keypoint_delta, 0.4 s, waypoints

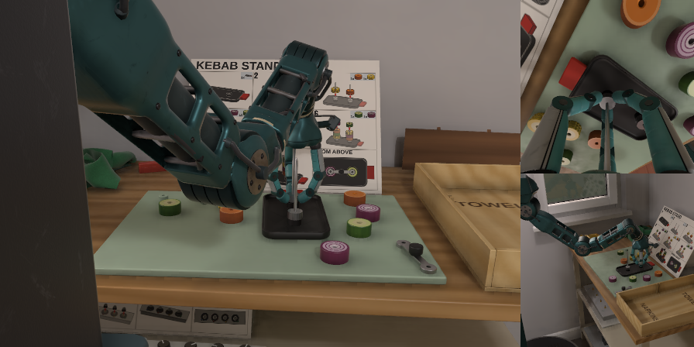R 60 286 840, 0 100 0, 8 0 -100, 19, tips 0 -17 152, 16 9 153, -15 9 152. Camera 331, 0 28 96, 100 0 0

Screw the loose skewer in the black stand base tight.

R501499499507500486493500516t500517491i478487487m522487486
